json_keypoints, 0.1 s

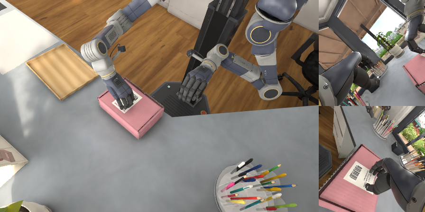R 521 -61 852, -1 0 -100, -3 100 0, 35, tips 15 21 125, 21 72 125, 4 72 125, -13 73 122, -28 74 109. L 397 143 959, 74 19 -65, -67 7 -74, 40, tips 15 -19 124, 21 -74 125, 4 -74 125, -12 -75 122, -27 -77 110. Base. Camera 808 282 1554, -45 -26 -86, -65 75 11
{"right": {"points": [521.6, -60.6, 972.2, 521.6, -88.6, 852.2, 520.1, -33.2, 852.1], "thumb": [15.0, 21.4, 124.6], "index": [21.0, 71.8, 125.0], "middle": [4.1, 71.8, 125.4], "ring": [-12.6, 72.8, 121.6], "little": [-27.8, 74.3, 108.7]}, "left": {"points": [308.9, 120.2, 1037.2, 377.0, 145.5, 937.1, 417.4, 141.0, 981.6], "thumb": [14.6, -18.9, 124.4], "index": [20.9, -74.2, 125.3], "middle": [4.1, -74.0, 125.4], "ring": [-12.4, -75.2, 121.7], "little": [-27.0, -76.7, 109.6]}, "base": [0.0, 0.0, 0.000]}

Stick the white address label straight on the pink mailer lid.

{"right": {"points": [520.6, -60.5, 969.5, 520.6, -88.5, 849.6, 519.0, -32.8, 849.5], "thumb": [14.8, 21.0, 124.6], "index": [21.0, 72.0, 125.0], "middle": [3.9, 71.7, 125.2], "ring": [-12.6, 73.4, 121.7], "little": [-27.9, 74.1, 108.7]}, "left": {"points": [308.0, 155.5, 1046.4, 372.6, 178.8, 943.6, 414.2, 177.6, 987.0], "thumb": [14.7, -19.1, 124.3], "middle": [4.2, -74.0, 125.4], "ring": [-12.4, -74.3, 121.9], "little": [-27.1, -76.8, 109.6]}, "base": [-0.1, 0.1, 0.000]}
